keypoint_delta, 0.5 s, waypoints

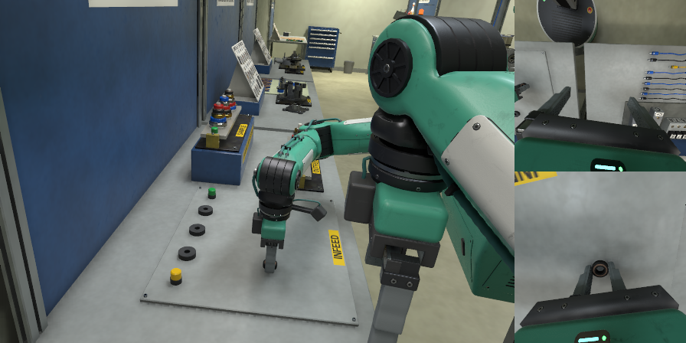R 64 523 703, 0 100 0, -8 0 -100, 30. L 132 244 291, 0 100 1, -24 1 -97, 110. Camera 537, 3 40 92, 100 -7 0

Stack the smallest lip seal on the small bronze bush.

R501466505497500469502500530 L500500501500499498500501498
